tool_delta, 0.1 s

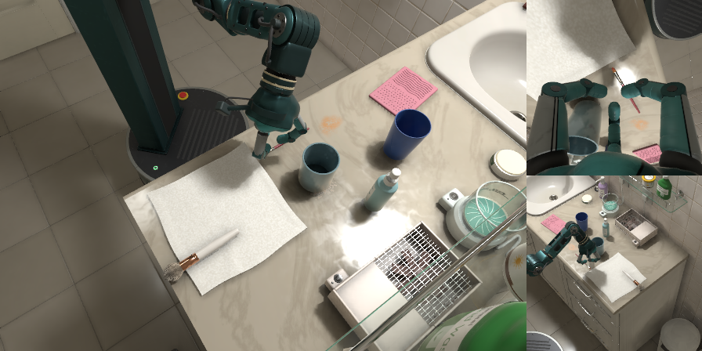R 31 619 411, 0 100 0, 43 0 90, 23, tips 0 -20 137, 17 10 136, -17 10 136. Camera 670, 2 88 47, 100 -2 0

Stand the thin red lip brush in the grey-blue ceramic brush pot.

R502501514500500500501t500500500i500500500m500500500
